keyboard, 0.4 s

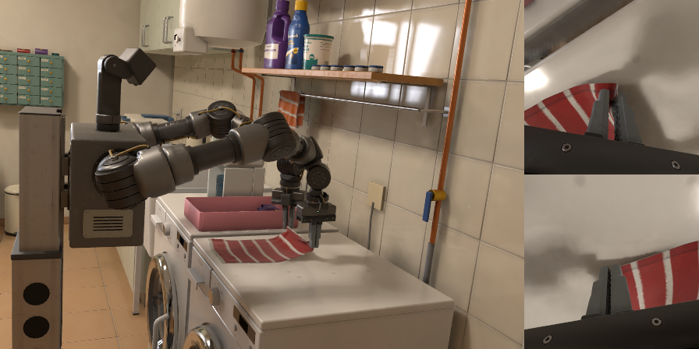R 196 470 1483, 4 100 2, -94 4 -35, 2. L 126 470 1653, 4 100 -2, 94 -5 -35, 8. Base. Camera 1375, 2 18 98, 100 -8 0

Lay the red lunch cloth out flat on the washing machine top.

R> d16 f19 w8 k1 j2 L> d15 f19 w7 i1 q1 j2 x4
